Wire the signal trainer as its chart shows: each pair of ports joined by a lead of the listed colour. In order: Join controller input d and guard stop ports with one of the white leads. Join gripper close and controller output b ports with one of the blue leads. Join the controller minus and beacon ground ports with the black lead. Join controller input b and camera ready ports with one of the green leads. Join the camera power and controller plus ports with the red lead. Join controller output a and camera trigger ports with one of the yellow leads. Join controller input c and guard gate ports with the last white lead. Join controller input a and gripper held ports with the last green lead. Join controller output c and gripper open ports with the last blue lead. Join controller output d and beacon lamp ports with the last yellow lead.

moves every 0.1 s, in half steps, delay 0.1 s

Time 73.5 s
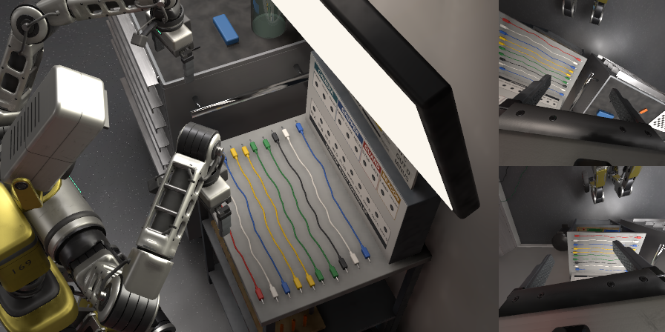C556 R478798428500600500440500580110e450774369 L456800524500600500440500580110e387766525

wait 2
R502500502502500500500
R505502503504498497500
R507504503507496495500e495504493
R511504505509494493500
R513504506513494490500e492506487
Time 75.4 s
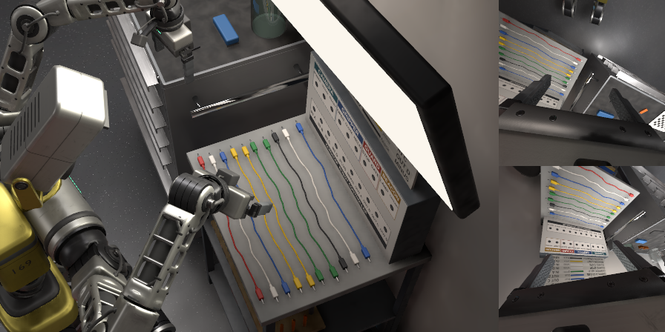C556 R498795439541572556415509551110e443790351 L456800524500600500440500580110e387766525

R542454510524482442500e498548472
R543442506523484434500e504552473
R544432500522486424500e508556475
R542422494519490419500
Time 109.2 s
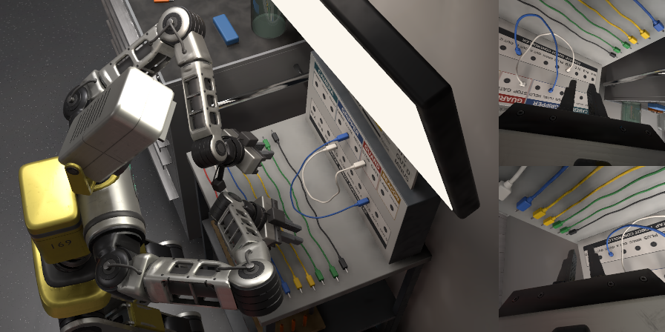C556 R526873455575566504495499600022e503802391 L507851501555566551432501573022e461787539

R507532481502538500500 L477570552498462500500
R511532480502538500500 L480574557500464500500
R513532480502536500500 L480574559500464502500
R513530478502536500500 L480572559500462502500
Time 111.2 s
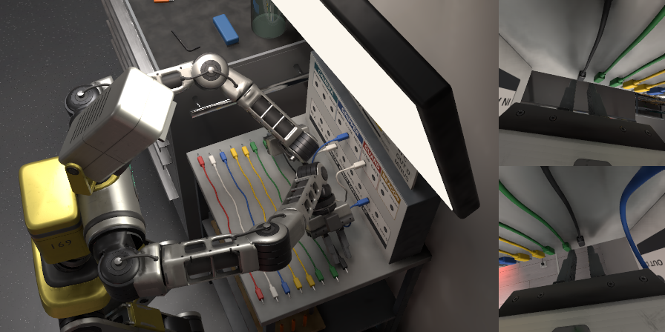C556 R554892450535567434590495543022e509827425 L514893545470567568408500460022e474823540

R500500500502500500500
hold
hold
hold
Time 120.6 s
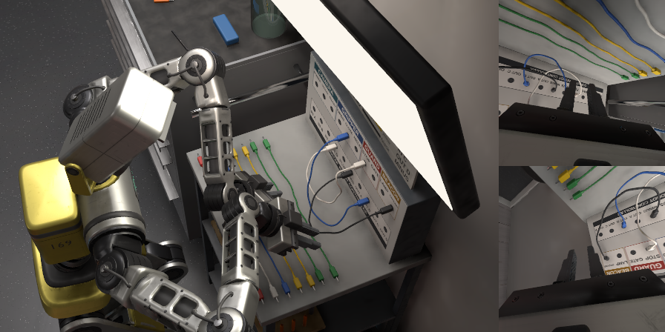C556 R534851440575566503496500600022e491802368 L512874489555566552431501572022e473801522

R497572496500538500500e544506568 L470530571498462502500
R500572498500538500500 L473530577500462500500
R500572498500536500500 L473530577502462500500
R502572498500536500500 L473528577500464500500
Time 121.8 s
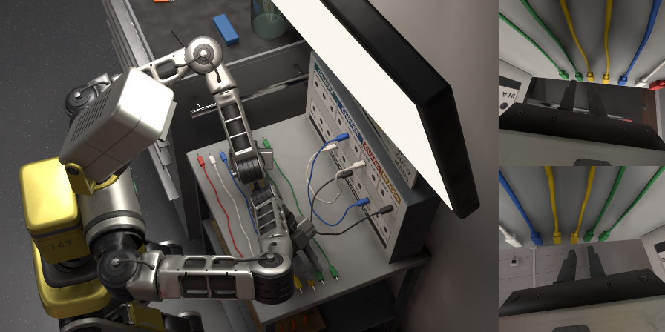C556 R538891440549567444575500566022e510823408 L500891533495567574400501493022e472815543

R537504517500536500500 L532506526500466500500
R533504516502532500500 L529504522500470500500
R528504512502528500500 L525502519500474500500
R520502509500520500500 L518502514500482500500
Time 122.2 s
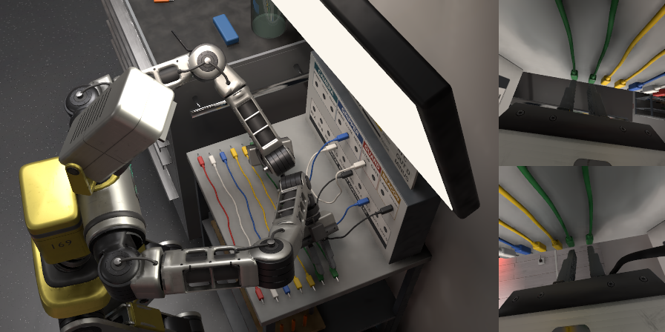C556 R545892444534567434589500546022e510826416 L506892538479567571404500471022e473819542

R511500507500510500500 L511502508500488498500
R504500501500504500500 L507500503
R502500500
hold
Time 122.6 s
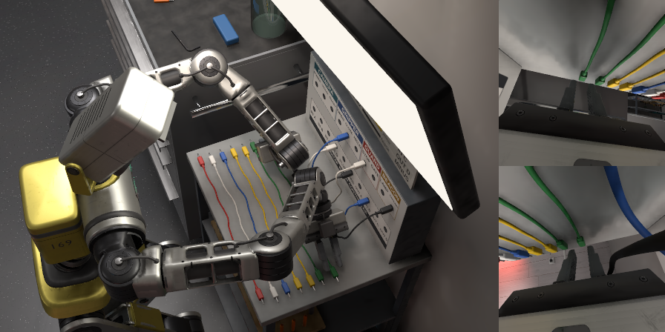C556 R548892445527567431593500536022e510828420 L509892540472567569408501461022e474821541

hold
R502510500 L500508502
R502518500 L500518502500500502500
R502522500500498498500 L500524502
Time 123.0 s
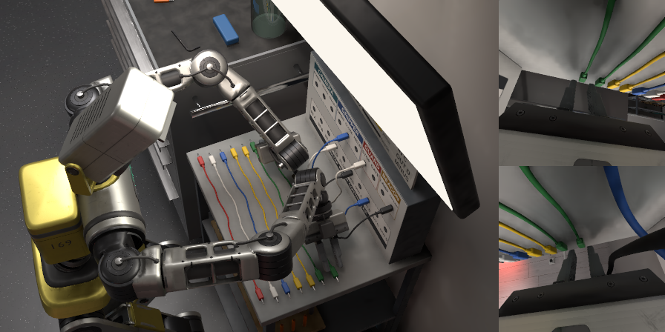C556 R548894445527567431593500537022e510829421 L509894540472567569408501461022e474822541

R504520499 L500522502
R502514500 L500512500498500500500
hold
L500500500
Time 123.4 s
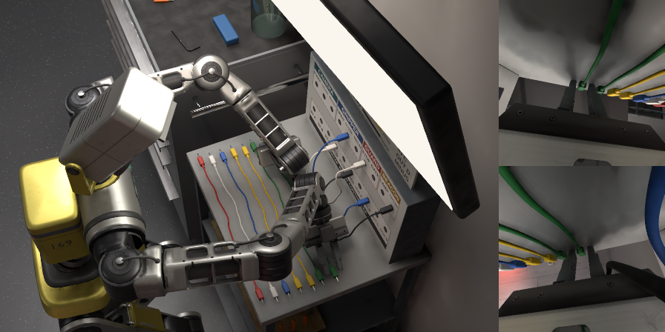C556 R549897445528567431593499537022e510831421 L509897540471567568408500461022e474825540

hold
R500500500500500500478 L500500500500500500478
hold
hold
hold
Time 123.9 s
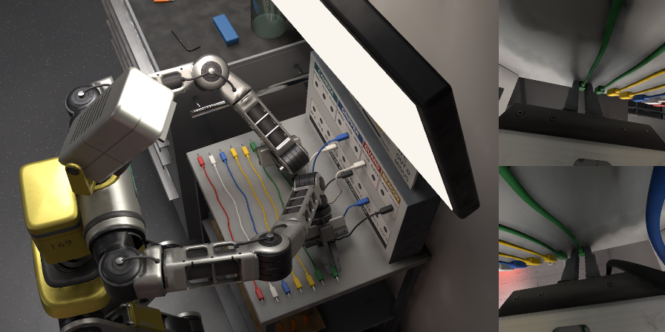C556 R549897445528567431593499537012e510831421 L509897540471567568408500461012e474825540

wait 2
R500498500
R500492498 L498492500
R498484498 L496484501
R490474499500496500500 L492474499500504500500
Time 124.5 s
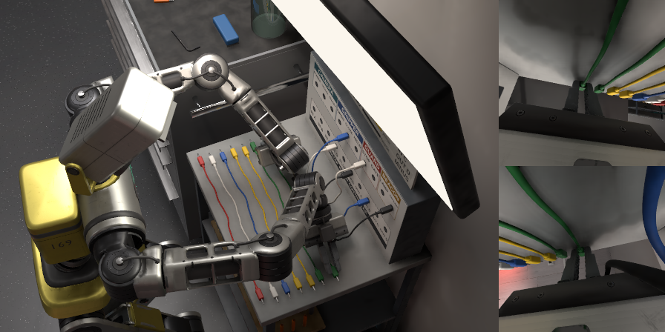C556 R548896445528567431593499538012e510830421 L508896540471567568408500461012e474823541

R484464498502490500500 L486468498502510498500
R476456499502480498500e500446472 L477466495501518496500
R469454498500474498500e496434474 L469466494501524496500
R462458501500470498500 L465470493501530496500
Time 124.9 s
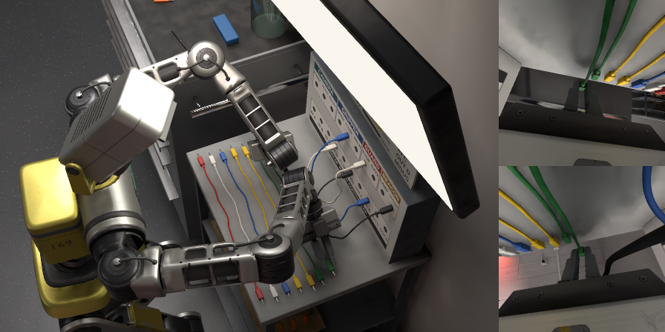C556 R543887445539567436586498550012e510820415 L503888539482567572404502474012e471815545

R456460504502466498500 L464474491501534496500
R455460508502464498500 L464476489501536494500e480456515
R454460517502464498500 L466476487501534494500
R456460531504466497500 L474478488499534494500
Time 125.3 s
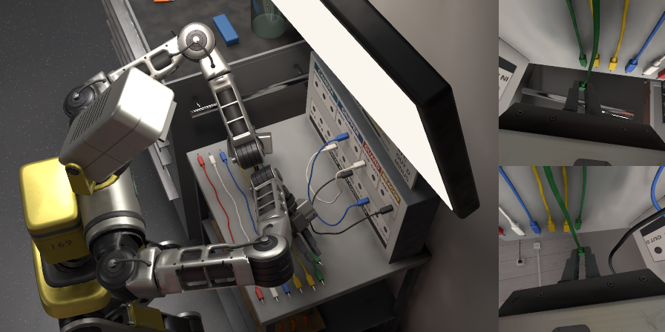C556 R533878447556567450570495572012e508811409 L496883537505567574400507500012e466806549

R458460546504466497500e484448516 L482482488499534494500
R459460564504466497500e483448535 L489484492499534494500
R458460577504466497500e486464540 L497486494499534492500
R461460582504466497500 L502486498497534492500
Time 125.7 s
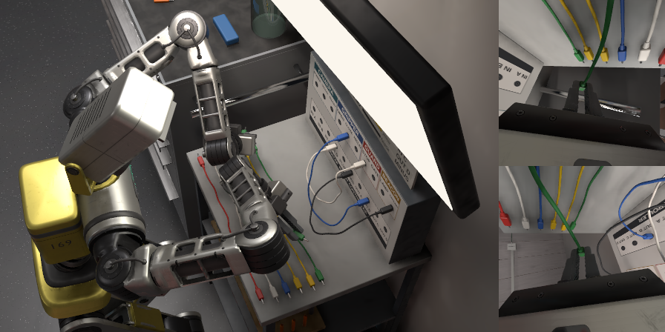C556 R525870457567566466551492585012e506803412 L493880535525567570403512523012e463801552

R461458582504466497500 L500486500497534492500
R461456582506464497500 L499486504495534493500
R463458582506464499500 L499488504493534493500
R463460580506466499500 L500488502491534495500e449498556
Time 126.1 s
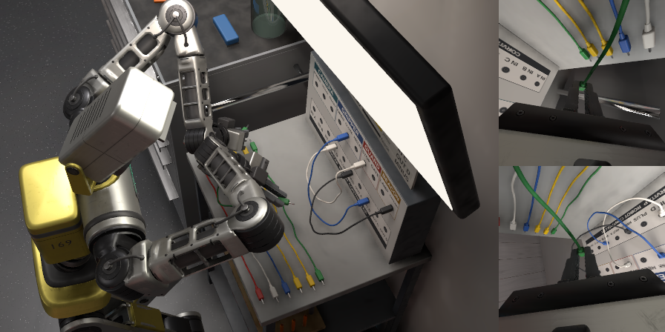C556 R515860478574566490523488596012e502796422 L493876535549567557415519550012e454796560

R463462580506468499500 L500488500490534497500e441514567
R467462577504468499500 L502488498488534500500e435524568
R473466577504470499500 L507488495488532500500e434530564
R488472570504470499500 L520490495493530497500e447536552
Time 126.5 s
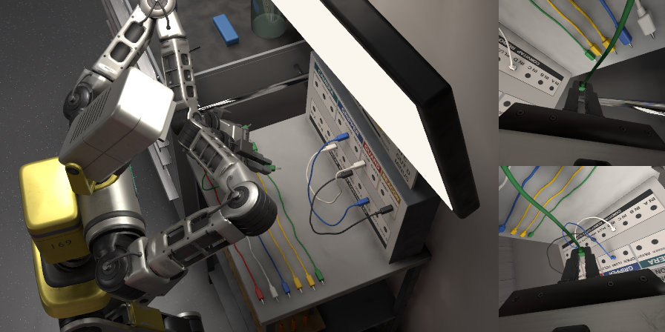C556 R509852493575566508503485599012e499793427 L493874535560570539429524566012e444799571

R505480566504470499500 L532494497499530494500e461538538
R527488565502470500500e512520498 L550500495503528492500
R546496566502470500500 L566500495505526491500e498530512
R562502564502472502500 L578502497505526493500e503532510
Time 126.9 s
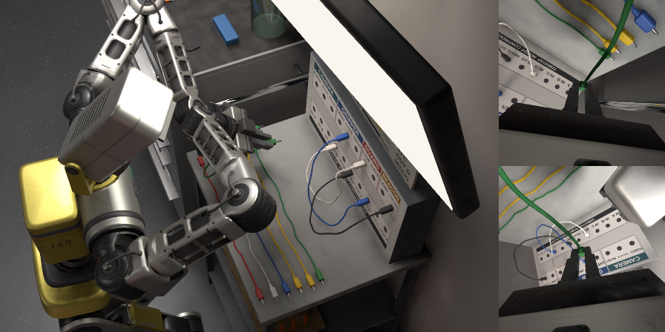C556 R513848510570565528478483596012e500796429 L504873534571566523448527581012e436808580

R567502561500474500500 L585502500501524496500e508518501
R573502556500480500500 L588502506500518498500e517504492
R574502550500488500500 L585502512500512500500e524500486
R566502541502494500500 L575502518500508500500e522496487
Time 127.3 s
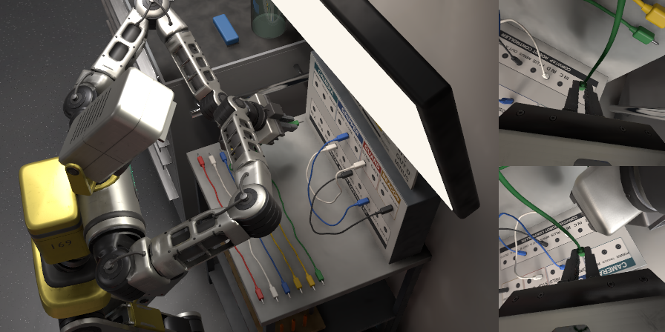C556 R526849521565566537465483592012e502800430 L521873535575565514460527587012e438810580

R557502532502496500500 L563502517
R543502518 L544500514
R526502510500498500500 L527500508498500500500
R511502505 L513500504
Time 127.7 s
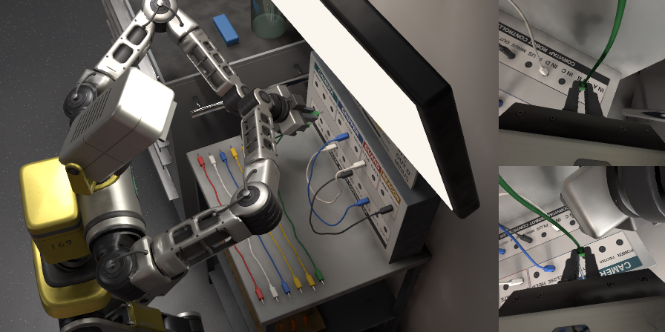C556 R537849527564566540462483591012e502804434 L533874538575565512462527589012e443810577

hold
hold
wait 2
R508500503 L506502501502502498500
R517498508 L515502504
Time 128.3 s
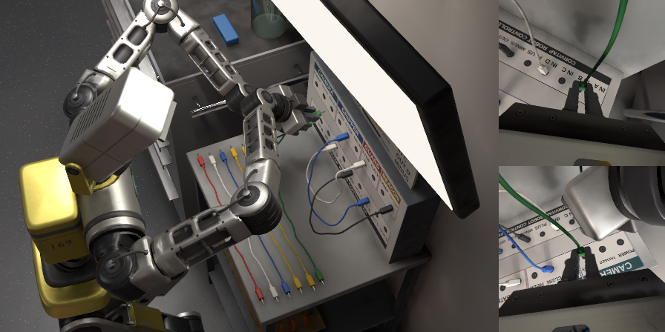C556 R538849528564566540461483591012e502805434 L534874538575565512462528588012e443810577

R520500509 L519502505
R517500508 L517500506
R517500508 L519498507500500498500
R520500509502502498500 L520500509
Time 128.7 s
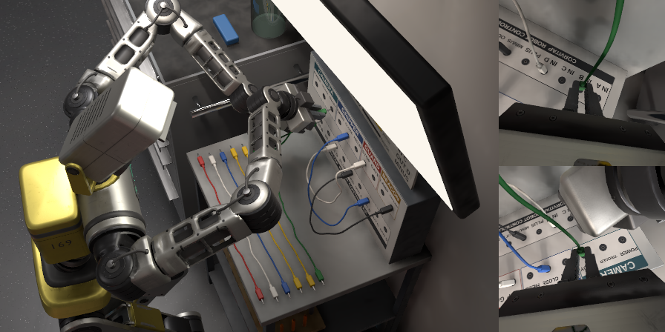C556 R542849530564566540462483591012e502806436 L538874540576564512463527589012e445811576

R526500510 L523500509502498498500
R528500510501500496500 L528502510501498496500
R523500509 L524500511
L519500507
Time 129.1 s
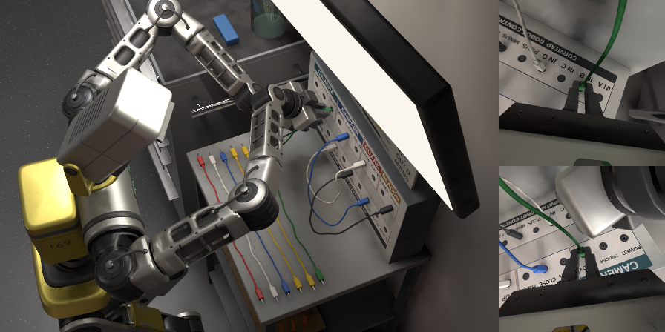C556 R544849531564566539462483591012e501807438 L540874541576563513463527589012e446811575

L515500506502500498500
hold
R513500504 L513500506
R506500501502500500500 L504500501500500498500
